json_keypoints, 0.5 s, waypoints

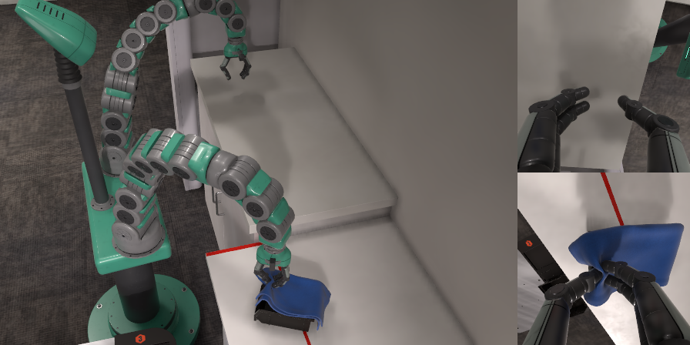R 375 -669 142, 0 0 -100, 90 -44 0, 0, tips 0 -10 145, 12 5 146, -12 7 145. L 557 244 254, 0 0 -100, -100 2 0, 40, tips 0 29 146, 12 -28 146, -12 -28 147. Camera 32 -1450 1298, 26 70 -66, 94 -33 2
{"right": {"points": [374.6, -668.8, 262.1, 365.7, -664.9, 142.0, 383.6, -673.8, 142.1], "thumb": [0.0, -9.7, 144.9], "index": [11.5, 4.6, 146.2], "middle": [-11.5, 7.2, 145.2]}, "left": {"points": [557.3, 243.8, 374.0, 527.2, 244.3, 254.0, 586.9, 243.3, 253.9], "thumb": [0.0, 28.8, 145.7], "index": [11.5, -28.1, 146.4], "middle": [-11.5, -27.9, 146.6]}}

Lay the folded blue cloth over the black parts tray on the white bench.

{"right": {"points": [359.5, -660.2, 215.6, 350.9, -655.2, 95.6, 368.5, -664.7, 95.6], "thumb": [0.0, 22.3, 124.2], "index": [11.5, -20.3, 131.9], "middle": [-11.5, -14.8, 133.2]}, "left": {"points": [557.3, 243.6, 373.9, 527.3, 244.1, 254.0, 587.0, 243.1, 253.9], "thumb": [0.0, 29.4, 145.7], "index": [11.5, -28.4, 146.4], "middle": [-11.5, -28.1, 146.7]}}
